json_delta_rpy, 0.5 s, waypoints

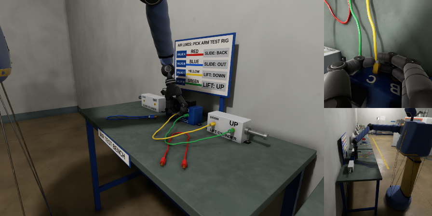R 867 -322 39, 1 -34 -94, -4 94 -34, 6, tips 0 -19 159, 15 6 159, -15 13 159. Base. Camera 201 -1026 336, 60 76 -25, 79 -62 0

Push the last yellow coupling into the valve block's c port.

{"arm": {"position": {"x": 8.0, "y": 0.1, "z": 2.1}, "rotation": {"roll": 0.0, "pitch": -0.1, "yaw": 0.1}, "grip": 0.00, "thumb": {"thumb_x": 0.0, "thumb_y": 19.5, "thumb_z": -11.6}, "index": {"index_x": 0.0, "index_y": -15.2, "index_z": -9.1}, "middle": {"middle_x": 0.0, "middle_y": -14.4, "middle_z": -7.9}}, "base": {"forward": 0.1, "left": 0.0, "turn_left": 0.0}}
